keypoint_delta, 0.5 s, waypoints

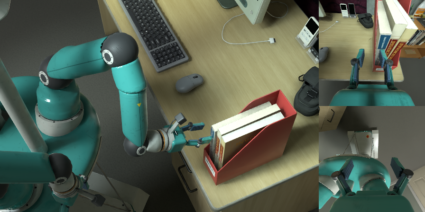R -295 1257 486, 0 100 0, -37 0 -93, 96. L 66 1304 727, 84 41 36, 40 0 -92, 40. Camera 1489, -4 84 54, 100 5 0

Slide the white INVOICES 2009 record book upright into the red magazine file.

R500500501 L491486497498502507501501498
